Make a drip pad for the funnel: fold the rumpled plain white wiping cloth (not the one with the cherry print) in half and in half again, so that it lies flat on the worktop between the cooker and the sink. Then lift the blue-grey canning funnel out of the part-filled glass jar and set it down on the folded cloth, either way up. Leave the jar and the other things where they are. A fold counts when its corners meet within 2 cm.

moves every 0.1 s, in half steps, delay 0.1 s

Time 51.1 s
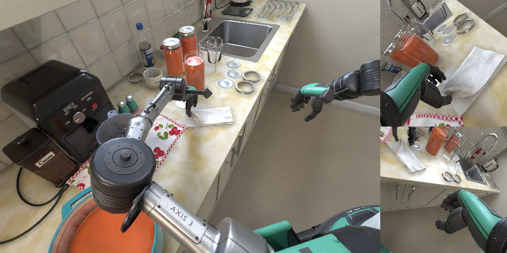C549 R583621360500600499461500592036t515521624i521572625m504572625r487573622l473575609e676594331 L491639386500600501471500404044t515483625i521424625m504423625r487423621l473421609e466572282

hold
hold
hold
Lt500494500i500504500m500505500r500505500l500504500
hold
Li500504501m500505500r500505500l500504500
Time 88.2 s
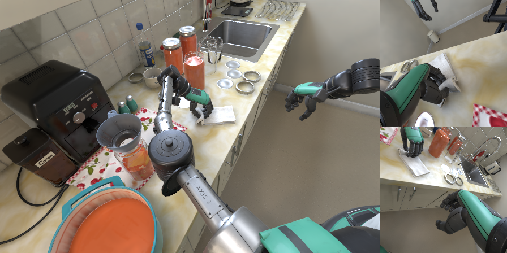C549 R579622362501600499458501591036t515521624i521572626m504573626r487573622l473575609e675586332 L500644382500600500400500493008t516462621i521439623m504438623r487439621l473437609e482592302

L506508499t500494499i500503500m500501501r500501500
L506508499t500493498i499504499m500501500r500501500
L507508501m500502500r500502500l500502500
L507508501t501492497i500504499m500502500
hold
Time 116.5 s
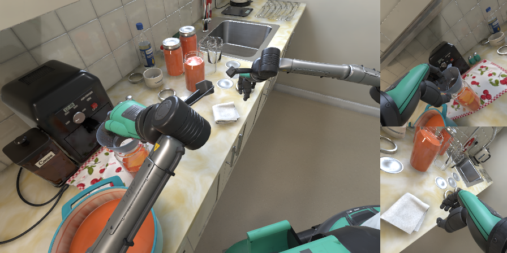C549 R541627393501600499490501600027t515527624i521568625m504569625r488570621l472572610e627586345 L461587317469593521576537446035t515478624i521428626m504428626r488428622l472426609e455587226

R454516511501506502500
R463514510503504501500
R472510508503504501500
R482506505
R492502502
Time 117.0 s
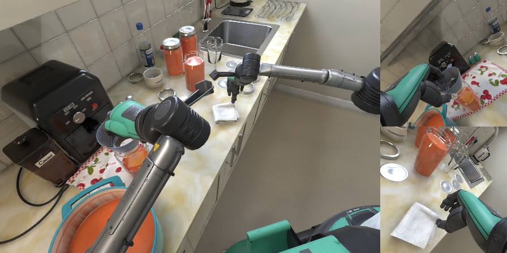C549 R531630395501600500495500600030t515525625i521570625m504570626r488570621l472572610e614587343 L461587317469593521576537446035t515478624i521428626m504428626r488428622l472426609e455587226

R497500499500500500500
hold
hold
R500506500
R499516498
R501526497
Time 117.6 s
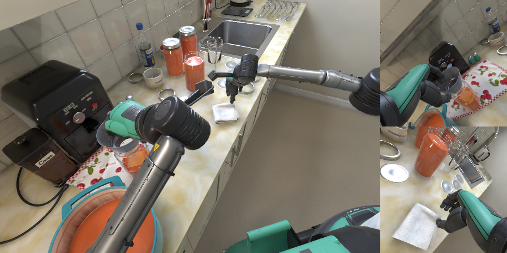C549 R530631395501600500495500600030t515525625i521570625m504570626r488570621l472572610e612587342 L461587317470593521576537446035t515478624i521428626m504428626r488428622l472426609e455587226

R500532496
R501528497
R499520498
R499510498
hold
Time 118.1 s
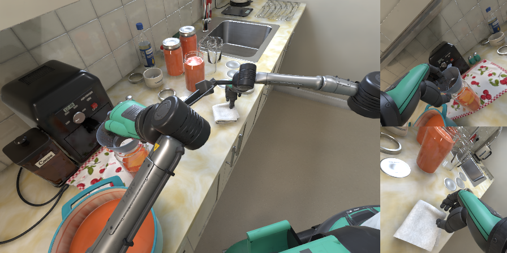C549 R530638395501600500495500600030t515525625i521570625m504570626r488570621l472572610e613590342 L461587317470593521576537446035t515478624i521428626m504428626r488428622l472426609e455587226

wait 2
R501500502t500506500i500496500m500494500r500495500l500495500
hold
R502500504i500496500m500494499r500495500l500495500
R500498504t500505499i500496500m500494499r500495500l500494500
Rt500505500i500496500m500495500r500495500l500494500
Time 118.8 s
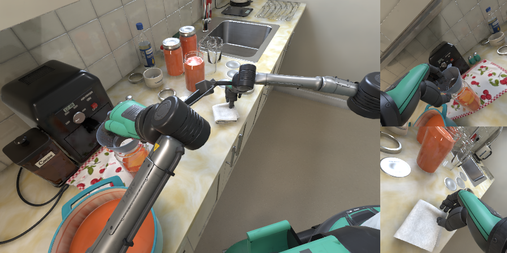C549 R530638395501600500495500600020t515530625i521566625m504564626r488565621l472568610e613591342 L461587317470593521576537446035t515478624i521428626m504428626r488428622l472426609e455587226

R499498503i500496500m500496500r500495500l500494500
Rt500503500i500495500m500495500r500495500l500494500
R500500504t500505500m500495500r500495500l500494500
Ri500495500m500495500r500495500l500494500
Rt500506500i500495500m500495500r500495500l500494500
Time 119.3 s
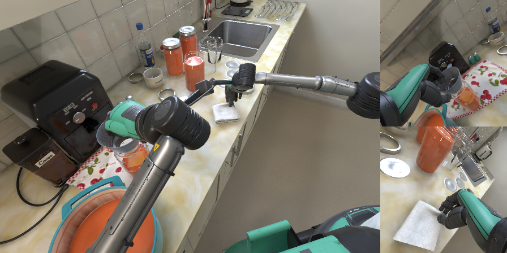C549 R530638396501600500495500600009t515535625i521560625m504557626r488558622l472558610e612591342 L461587317470593521576537446035t515478624i521428626m504428626r488428622l472426609e455587226

Rt499508499i500494500m500494499r500495500l501494500
Rt499509499i500494500m500493499r500495500l501495499
Rt499509499i500493499m500494499r500495500
Rt499505498i500492498m500494499r500495500
Rt499508497i499495498m500497498
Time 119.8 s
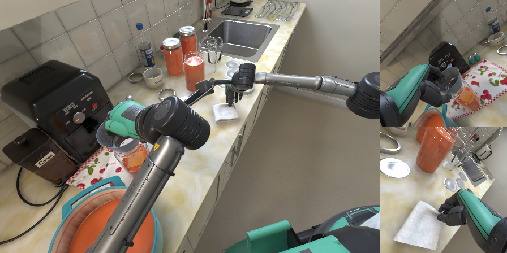C549 R530638396501600500495500600002t516537626i522555627m504552627r488550622l473549609e612591342 L461587317470593521576537446035t515478624i521428626m504428626r488428622l472426609e455587226

Rt500514496i499493498m500496498
Rt500520494i498491497m500495497
R499498498t501521493i499490496
R497498499
R495498498
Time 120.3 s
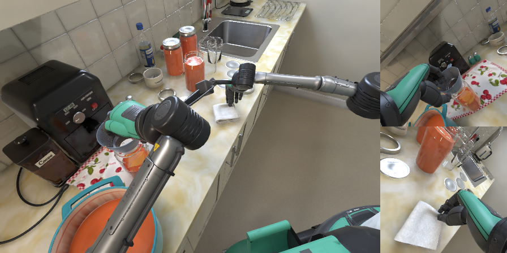C549 R530638396501600500495500600000t516537626i521553626m503551626r488547622l473549609e612591342 L461587317470593521576537446035t515478624i521428626m504428626r488428622l472426609e455587226

R492498497
R491498496
R492498497
hold
hold
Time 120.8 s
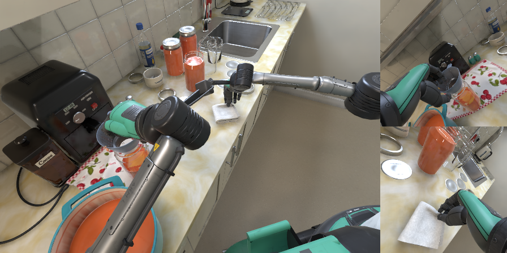C549 R528638395501600500495500600000t516538626i522554626m503551626r488547622l473549609e610590342 L461587317470593521576537446035t515478624i521428626m504428626r488428622l472426609e455587226

hold
R504498500501504502500
R509500500501508502500
R513500500500512500500
R516502501500516500500
R513500500500516500500
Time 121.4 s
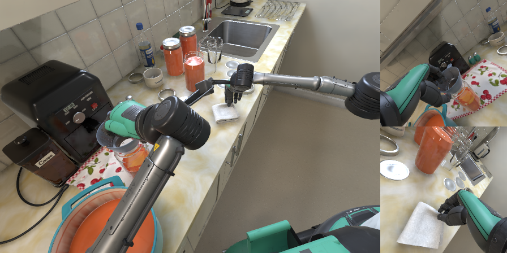C549 R529638395500600500500500600000t516538626i522554626m503551626r488547622l473549609e611590342 L461587317470593521576537446035t515478624i521428626m504428626r488428622l472426609e455587226

R511500499500512500500
R506500499500506500500
hold
hold
hold
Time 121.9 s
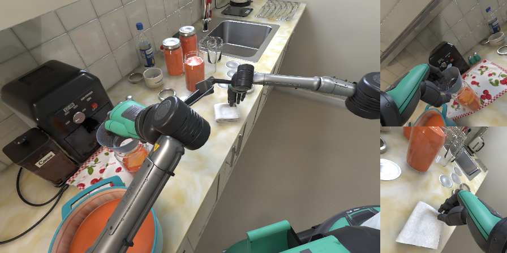C549 R531638395500600500509500600000t516538626i522554626m503551626r488547622l473549609e611590342 L461587317470593521576537446035t515478624i521428626m504428626r488428622l472426609e455587226

R499500503t500516494i499492497m501497498r500503500l499502501
R501498506t500504497i499502499m501506499r500508500l498509502
R502500508t499490499i499513500m501515500r499518502l499520501
R500500509t499485499i499516499m501513499r500518500l500522500
R500500509t499484500i499515499m500514500l501515499
R500500509t500492500i500507500m500508500r501508499l501506499
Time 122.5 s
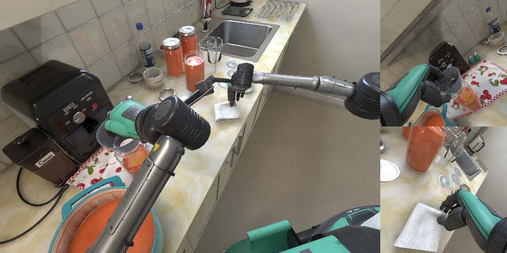C549 R531638397500600500508500600023t515528625i521567626m504565625r487564622l471570610e610590342 L461587317470593521576537446035t515478624i521428626m504428626r488428622l472426609e455587226

R503500510i500502500m500504500r500505500
R502500508i500499500
R501496506i500499500
R500492504
R500482504
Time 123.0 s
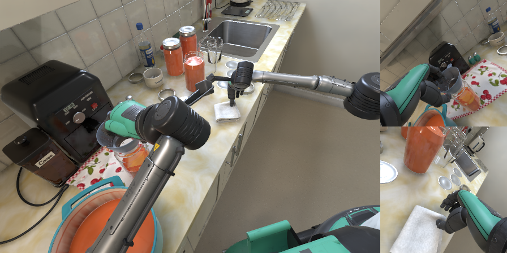C549 R532638399500600500509500600033t515523625i521571625m504570625r487571622l472573609e610590341 L461587317470593521576537446035t515478624i521428626m504428626r488428622l472426609e455587226

R500474500
R499464498
R500460496
R500464496
R500474496
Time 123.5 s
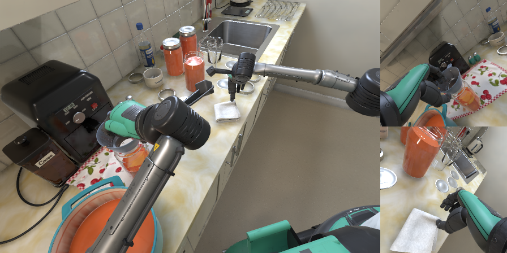C549 R531630399500600500508500600033t515523625i521571626m504570625r487571622l472573609e609587341 L461587317470593521576537446035t515478624i521428626m504428626r488428622l472426609e455587226

hold
R500496500
hold
hold
R497500490496498500500
R493502481493494499500
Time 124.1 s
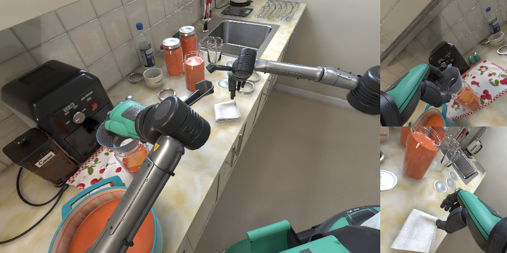C549 R531628399500600500509500600033t515523625i521571626m504570625r487571622l472573609e609585341 L461587317470593521576537446035t515478624i521428626m504428626r488428622l472426609e455587226

R486504469489490501500
R485508463487486500500
R488512464487488500500
R490518472487490500500
R494522485491494500500
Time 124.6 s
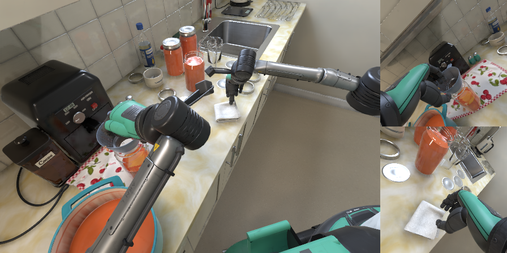C549 R528630391500600491500509600033t515523625i521571626m504570625r487571622l472573609e609586341 L461587317470593521576537446035t515478624i521428626m504428626r488428622l472426609e455587226

R497522499493496499500
R500520509
R500516513
R501514515
R500514513
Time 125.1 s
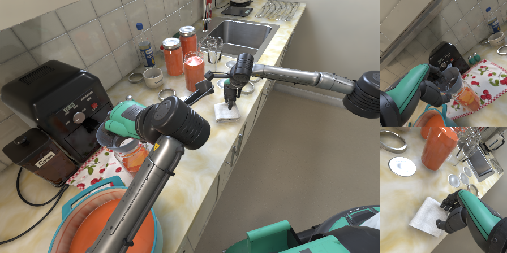C549 R528635391501599486497514599033t515523625i521571626m504570625r487571622l472573609e608589341 L461587317470593521576537446035t515478624i521428626m504428626r488428622l472426609e455587226

R498512510
R498512505
R499508503
R501506502
R500502500
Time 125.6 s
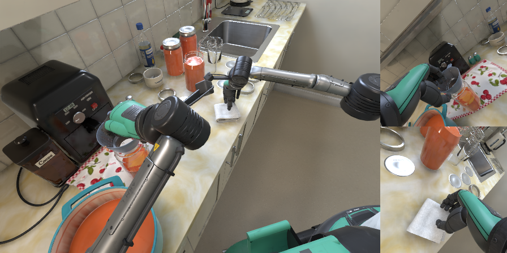C549 R528638393501599486497514599033t515523625i521571626m504570625r487571622l472573609e607590340 L461587317470593521576537446035t515478624i521428626m504428626r488428622l472426609e455587226

hold
hold
R500502500
R500506500
hold
hold
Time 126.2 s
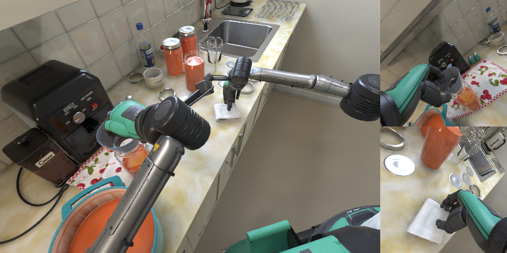C549 R527639393501599486497514599033t515523625i521570626m504570625r487571622l472573609e607591340 L461587317470593521576537446035t515478624i521428626m504428626r488428622l472426609e455587226

R500492500
R500482500
R500470500
R503464501
R509458500503498501500
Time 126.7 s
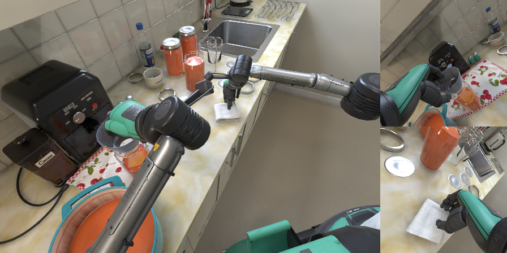C549 R527637393501599486497514599033t515523625i521570626m504570625r487571622l472573609e607589340 L461587317470593521576537446035t515478624i521428626m504428626r488428622l472426609e455587226

R520456499503496501500
R537456494504490500500
R555458489507486501500
R576462485507482501500
R590468483507478501500e611502514
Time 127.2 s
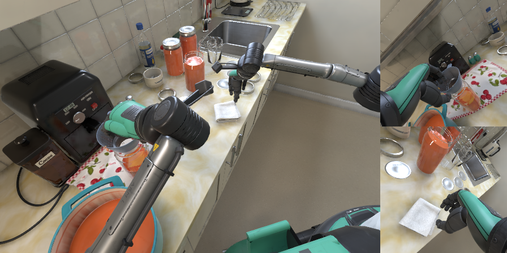C549 R534626392501599490491510599033t515523625i521570626m504570625r487571622l472573609e617585343 L461587317470593521576537446035t515478624i521428626m504428626r488428622l472426609e455587226

R598476481507478501500
R602486479505480502500
R606494479503482501500
R609500480500484500500
R609502480500484500500
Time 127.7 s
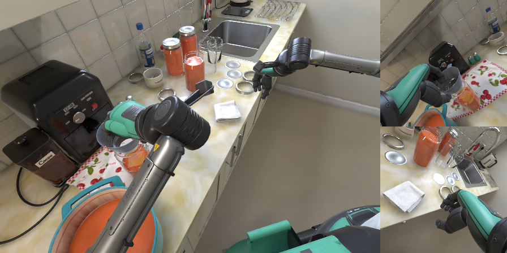C549 R558620388500600497474503596033t515523625i521570626m504570625r487571622l472573609e647586344 L461587317470593521576537446035t515478624i521428626m504428626r488428622l472426609e455587226

R611504479501484502500
R610504477501484502500
R608502478500486500500
R598502481500486500500
R583502486500488500500
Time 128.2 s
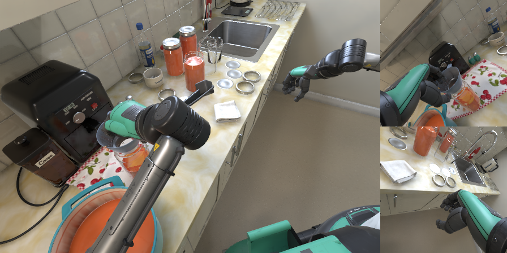C549 R586621383500600499461501592033t515523625i521570626m504570625r487571622l472573609e675589332 L461587317470593521576537446035t515478624i521428626m504428626r488428622l472426609e455587226

R560502489500492500500
R538502491500494500500
R518500495
hold
hold
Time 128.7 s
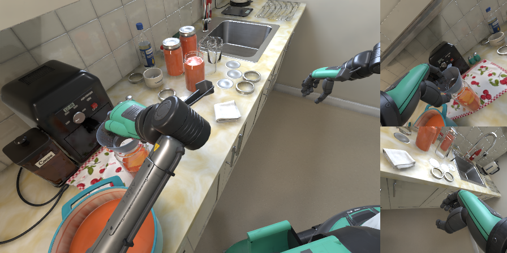C549 R600621380499600500455499589033t515523625i521570626m504570625r487571622l472573609e687589321 L461587317470593521576537446035t515478624i521428626m504428626r488428622l472426609e455587226

L505498506500504500500
L511498512499508498500
L520496526496516497500
L527496540495524496500
L536496551493532495500
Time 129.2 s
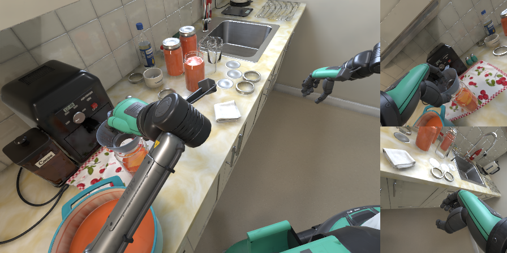C549 R600621380500600500455500589033t515523625i521570626m504570625r487571622l472573609e687589321 L463586320472593522573536442035t515478624i521428626m504428626r488428622l472426609e455586228

L541494558492538493500
L545494560492540493500
L545494560494538492500
L545494560494538492500e501480538
L544494558495540494500e501480536
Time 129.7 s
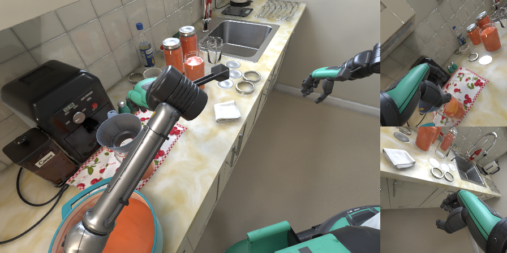C549 R600621380500600500455500589033t515523625i521570626m504570625r487571622l472573609e687589321 L474585334484596521553527419035t515478624i521428626m504428626r488428622l472426609e453582238

L541498553495540496500e502482530
L538506548495540496500
L533510542496540497500
L531516538497540499500
L531518534500540500500
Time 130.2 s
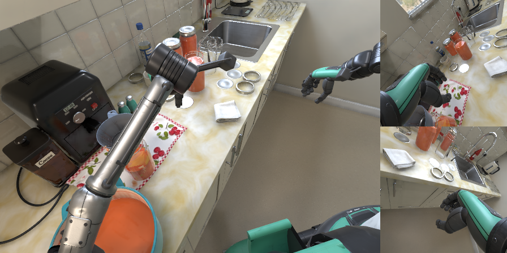C549 R600621380500600500455500589033t515523625i521570626m504570625r487571622l472573609e687589321 L484586347495598519523520405035t515478624i521428626m504428626r488428622l472426609e454578246

L530518532500540500500
L530518532500540500500
L531520534500540500500
L531520534500540500500
L531520534498540501500
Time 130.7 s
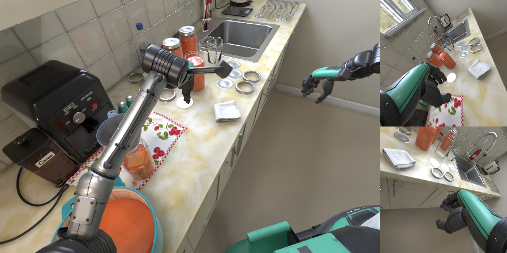C549 R600621380500600500455500589033t515523625i521570626m504570625r487571622l472573609e687589321 L492591356501598518488518402035t515478624i521428626m504428626r488428622l472426609e454579252

L531518534498540501500
L531518534500538500500
L531518534500538500500
L530520532498540501500
L531518534498540501500e516500553
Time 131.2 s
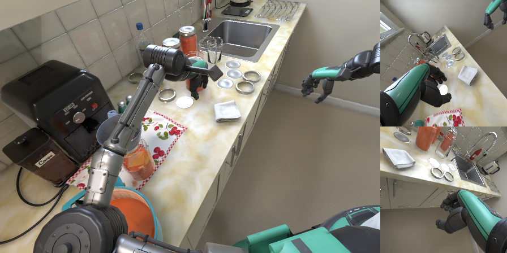C549 R600621380500600500455500589033t515523625i521570626m504570625r487571622l472573609e687589321 L501596364506599516455517412035t515478624i521428626m504428626r488428622l472426609e456579262

L531518534497540499500e520502555
L531518534498540501500e523504558
L531520534500540500500e527506560
L529526530500540500500e528506553
R500500500 L526534525499540498500e528514551
